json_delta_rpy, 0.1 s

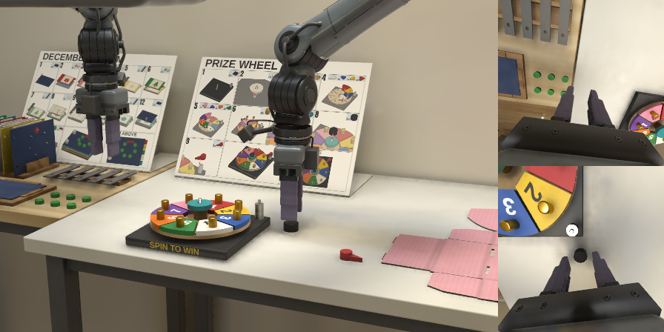R 360 -137 39, 0 0 -100, 98 18 0, 42. L 379 270 112, 0 0 -100, -2 -100 0, 29. Base. Camera -765 -542 421, 89 39 -24, 40 -92 -1

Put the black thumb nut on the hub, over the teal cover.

{"right": {"position": {"x": 0.0, "y": -0.3, "z": -11.3}}}
